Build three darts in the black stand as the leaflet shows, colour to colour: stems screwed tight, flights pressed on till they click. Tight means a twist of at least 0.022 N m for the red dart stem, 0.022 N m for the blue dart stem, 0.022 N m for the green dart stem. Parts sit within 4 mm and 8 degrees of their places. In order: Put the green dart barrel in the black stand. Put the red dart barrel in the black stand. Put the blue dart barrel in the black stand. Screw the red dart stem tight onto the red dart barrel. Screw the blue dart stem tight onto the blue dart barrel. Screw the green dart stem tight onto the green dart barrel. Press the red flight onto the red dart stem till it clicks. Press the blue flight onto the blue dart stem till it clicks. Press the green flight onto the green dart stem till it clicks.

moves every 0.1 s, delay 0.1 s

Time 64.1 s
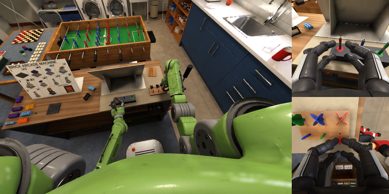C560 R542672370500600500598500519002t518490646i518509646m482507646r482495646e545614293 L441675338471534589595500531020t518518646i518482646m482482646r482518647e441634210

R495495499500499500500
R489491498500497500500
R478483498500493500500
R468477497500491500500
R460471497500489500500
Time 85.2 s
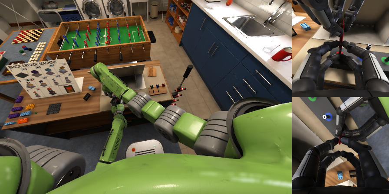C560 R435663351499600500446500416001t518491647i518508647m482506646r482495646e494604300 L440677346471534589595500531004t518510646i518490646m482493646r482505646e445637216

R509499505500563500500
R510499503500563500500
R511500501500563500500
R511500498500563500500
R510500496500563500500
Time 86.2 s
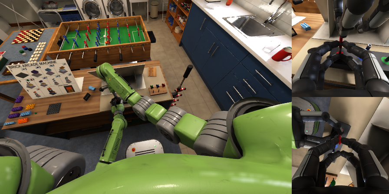C560 R443663351500600501447499585003t518490647i518508647m482507646r482494646e499612299 L440677346471534589595500531004t518510646i518490646m482493646r482505646e445637216

R499500501500483500500t500498500i500502500m500502500r500498500
R497499503500465500500t500498500i500502500m500502500r500498500
R495499504500449500500t500495500i500506500m500505500r500494500
R493498504500440500500t500497499m500505500r500494500
R492498502500438500500i500503499m500505500r500494500
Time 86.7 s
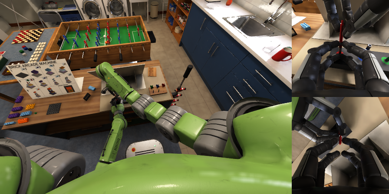C560 R441663353500600500411500545011t518486647i518513647m482511646r482490646e498610300 L440677346471534589595500531004t518510646i518490646m482493646r482505646e445637216

R491498500500438500500m500503501
R492499498500439500500
R493499496501439501500
R494499494501439501500
R495499492500438500500t500500501
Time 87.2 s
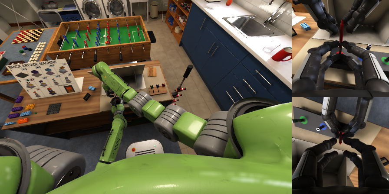C560 R437663352500600500419500441014t518485646i518515646m482515647r482485646e495605301 L440677346471534589595500531004t518510646i518490646m482493646r482505646e445637216

R496498491500438500500
R498499490500438500500
R500500490500439500500
R502499490500439500500
R504499490500438500500
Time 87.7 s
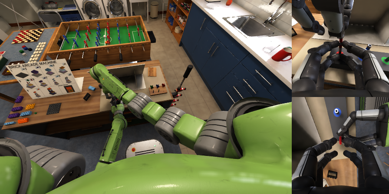C560 R435663348500600500515500401014t518485647i518515646m482515647r482485646e494604299 L440677346471534589595500531004t518510646i518490646m482493646r482505646e445637216

R506499491501438500500
R508499493501438500500
R509499494500438500500
R510499496500439500500
R510500498500439500500
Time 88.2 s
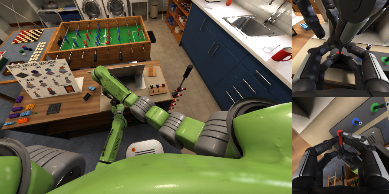C560 R438663345500600500595500469014t518485647i518515646m482515647r482485646e497606295 L440677346471534589595500531004t518510646i518490646m482493646r482505646e445637216

R510500500500438500500
R510499502500438500500e505491500 Le500501500
R510499504500439500500
R508499505500439500500
R507499506501443500500
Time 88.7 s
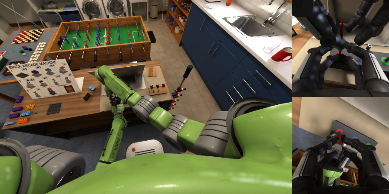C560 R442663346499600500572500570014t518485647i518515646m482515647r482485646e500604295 L440677346471534589595500531004t518510646i518490646m482493646r482505646e445637216

R504499504501463500500
R502499501500484500500
hold
hold
hold
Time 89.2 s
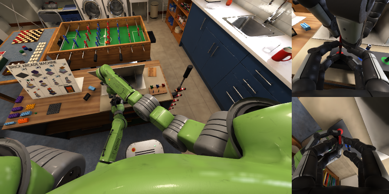C560 R443663347500600500534500594014t518485647i518515646m482515647r482485646e501601295 L440678346471534589595500531004t518510646i518490646m482493646r482505646e445637216

hold
R502500499t500504500i500498501m500497500r500502501
Rt500506500i500496501m500495500r500504501
Rt500506500i500495500m500495500r500504500
Rt500506500i500494500m500494500r500506500
Rt500501500i500494500m500494500r500506500
Ri500499500m500494500r500505500
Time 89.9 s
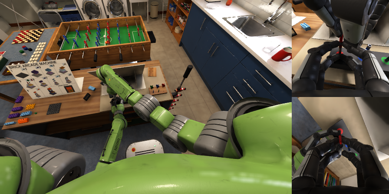C560 R443663347500600500534500594004t518491647i518511647m482510647r482489647e501602295 L440678346471534589595500531004t518510646i518490646m482493646r482505646e445637216

R501500499500504499500t500504498i500496498m500498499r500502499
R499500496500525499500t500509497i500492497m500494497r500506497
R496499493500548500500t500512495i500487494m500490494r500511494
R494500492501560500500m500489494
R493500494501563500500i500486494m500490495
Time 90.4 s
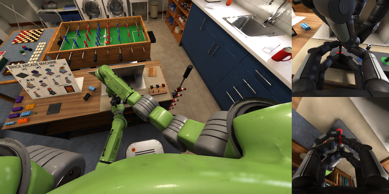C560 R442663346500600500563500577002t518492647i518510647m482505646r482493646e500603295 L440678346471534589595500531004t518510646i518490646m482493646r482505646e445637216

R493499496500563500500
R492499498500563501500
R492500500500563500500
R492499502500563500500
R493499504501563500500
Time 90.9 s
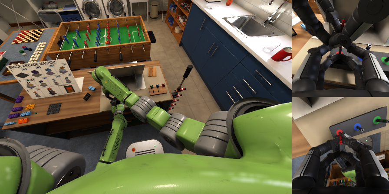C560 R438663345500600500597500477001t518492647i518509647m482505646r482494646e497605295 L440678346471534589595500531004t518510646i518491646m482493646r482505646e445637216

R494499506501563500500
R496499507500563501500
R498499508500564501500 Li499505499
R500500508500564500500
R502499508500563500500
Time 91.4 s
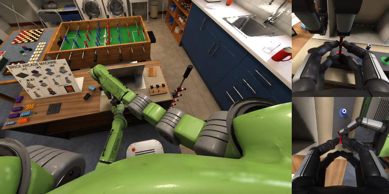C560 R435663348500600500522500402001t518492647i518509647m482505646r482494646e494604298 L440678346471534589595500531004t518511646i518491646m482493646r482505646e445637216

R504499508501563500500
R506500508501563500500
R508499507500563500500
R509499505500563501500
R510500502500563500500 Li499506498
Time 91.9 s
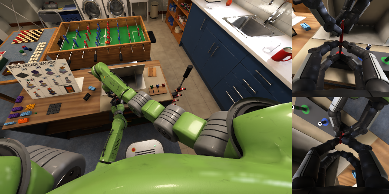C560 R436663352500600500421500438001t518492647i518510647m482505646r482494646e494604301 L440678346471534589595500531004t518510646i518490647m482493646r482505646e445637216

R511500500500563500500
R511499498500563500500
R510499497500563500500
R509500495500563500500
R508500493500559500500t500507497i500490496m500493497r500507497
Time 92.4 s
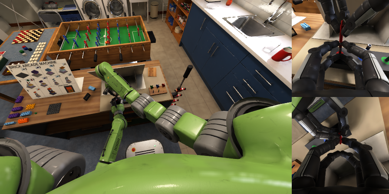C560 R441664353500600500410500544001t518492647i518510647m482505646r482494646e497609300 L440678346471534589595500531004t518510646i518490647m482493646r482505646e445637216

R505500494500539500500t500502499i500496499m500498499r500503499 Li499507497
Rt500499500i500501500m500501500r500499500
R501500500500496500500t500499500i500501500m500501500r500499500
R500500501500483500500t500498500i500502500m500501500r500498500
R497499503500464500500t500498500i500502500m500502500r500498500
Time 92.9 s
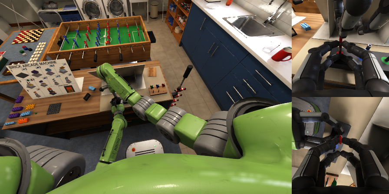C560 R443664351500600500446500584004t518491647i518511647m482507646r482492646e499612299 L439678346471534589595500531004t518510646i518490647m482493646r482505646e445637216

R494498504500448500500t500494500i500505500m500506500r500494500
R493498504501440500500i500505499m500507500
R492499502501439500500i500502499
R492499500500439500500t500499499
R492498498500439500500
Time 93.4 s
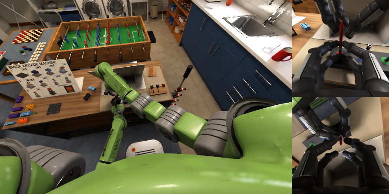C560 R440664353500600500401500513015t518485647i518516647m482513646r482486646e496607301 L440678346471534589595500531004t518510646i518490647m482493646r482505646e445637216

R493499496500438500500m500501500r500499500
R493499495500438500500
R495499493500438500500
R496499491500439500500
R498499490500439500500
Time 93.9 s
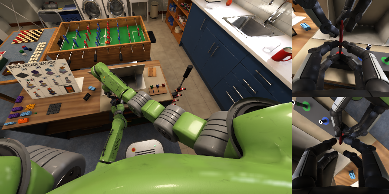C560 R435664351500600500443500418015t518485646i518516647m482514646r482485646e494604301 L440678346471534589595500531004t518510646i518490647m482493646r482505646e445637216

R500499490500438500500
R503499490500438500500
R505499490500439500500
R506499491500439500500
R507499492500438500500
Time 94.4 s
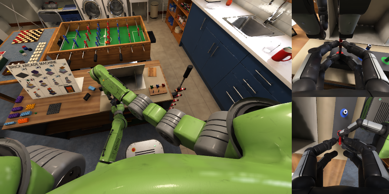C560 R435663347500600500547500412015t518485646i518515647m482515646r482485646e495605297 L440678346471534589595500531004t518510646i518490647m482493646r482505646e445637216

R509499494500438500500
R510500496500439500500
R511500498500439499500
R510499500500438499500
R510499502500438500500 Lt500496499i499508497
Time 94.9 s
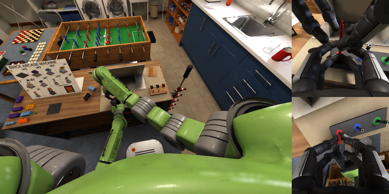C560 R439663344500600501600500500015t518485646i518515647m482515646r482485646e498606295 L440678346471534589595500531004t518510646i518490647m482493646r482505646e445637216

R509499504499439500500
R508499505500439500500
R506499506500443500500
R504500504500463500500
R502499501500485500500
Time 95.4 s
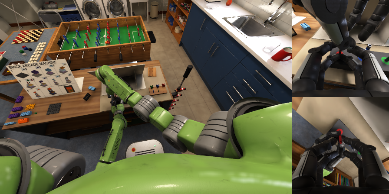C560 R443663347500600500547500588015t518485646i518515647m482515646r482485646e501603295 L440678346471534589595500531004t518510647i518490647m482493646r482505646e445637216

R501499500500497500500
hold
R501499499500500500500
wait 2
R502499500
Rt500502500i500497500m500498500r500502500
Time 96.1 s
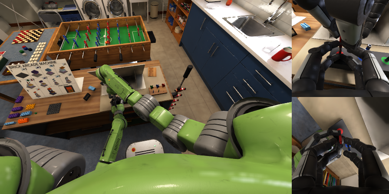C560 R443663347500600500535500594015t518485646i518515647m482515646r482485646e501602296 L440678346471534589595500531004t518510647i518490647m482493646r482505646e445637216

R501499500t500504500i500495500m500496500r500504500
Rt500504500i500495500
Rt500504500i500495500m500496500r500504500
Rt500504500i500495500m500496500r500504500
Rt500504500i500495500m500496500r500504500
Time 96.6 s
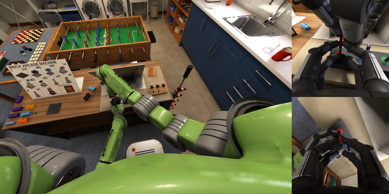C560 R443663347500600500535500594005t518489646i518511647m482511646r482489646e501602296 L440678346471534589595500531004t518510647i518490647m482493646r482505646e445637216

R501499499500504500500t500499500i500500499m500496500r500504500
R499499496500525500500i500500499m500496500r500504500
R497499493500547500500t500503499i500495498m500498499r500502499
R495499492500560500500t500508498i500489497m500494497r500507497
R494499493501563500500t500510496i500485494m500490494r500510494
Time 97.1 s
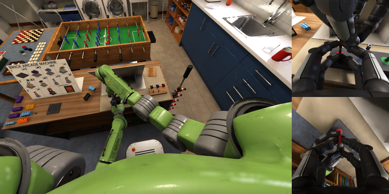C560 R442663346500600500563500577004t518489647i518510647m482507647r482493647e500603295 L439678346471534589595500531004t518510647i518490647m482493646r482505646e445637216

R492499495501563500500m500490495r500510495
R492500497500563500500t500510496
R492499499500563501500t500509496
R492499501500563501500
R493499503500563500500
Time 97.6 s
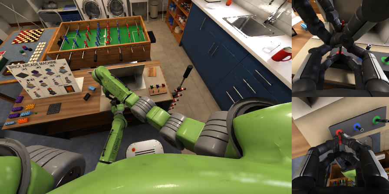C560 R438663344500600500597500477001t518491647i518508647m482506645r482494645e497606295 L440678346471534589595500531004t518511647i518491647m482493646r482505646e445637216

R494499505500563500500
R496499506501563500500
R498499507501563500500
R500499508500564501500 Li499507497
R502499509500564501500
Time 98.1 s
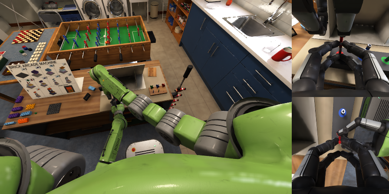C560 R435663347501600500522500402001t518491647i518508647m482506645r482494645e494605298 L440678346471534589595500531004t518511647i518491647m482493646r482505646e445637216

R504499509500563500500
R506499508500563500500
R508499506500563500500
R509499504500563500500
R510499502500563500500 Li499506498
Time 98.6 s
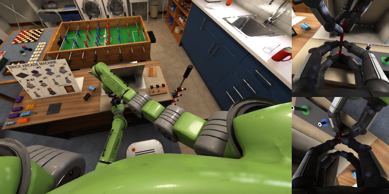C560 R437663352500600500421500438001t518491647i518508647m482506645r482494645e494605301 L440678346471534589595500531004t518511647i518491646m482493646r482505646e445637216

R511499501500563500500
R511499499500563500500
R511499496500563500500
R510499494500563500500
R508499493500559500500
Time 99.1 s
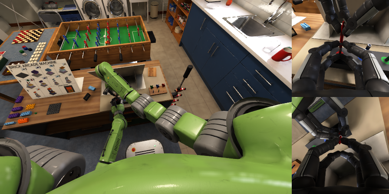C560 R441663352500600500410500544001t518491647i518508647m482506645r482494645e498610300 L440678345471534589595500531004t518511647i518491647m482493646r482505646e445637216

R505499495500538500500
R502499497500515500500
hold
R501499499500500500500
Lt500495498i499506497
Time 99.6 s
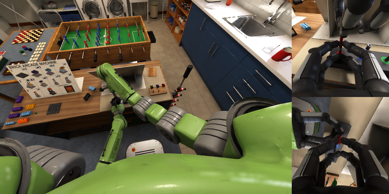C560 R443663351500600500448500585001t518491647i518508647m482506645r482494645e499612299 L440677346471534589595500531004t518511647i518491647m482493646r482505646e445637216

hold
Rt500507497i499490496m500493497r500507497 Lt500493497i499509496m500508497r500491496
Rt500502499i500496499m500498499r500502499 Lt500487493i499517491m500517491r500483491
Rt500499500i500501500m500501500r500499500 Lt500480490i499527485m500526485r500474484
R501499500500494500500t500499500i500501500m500501500r500499500 Lt500480489i499528484m500527484r500473483
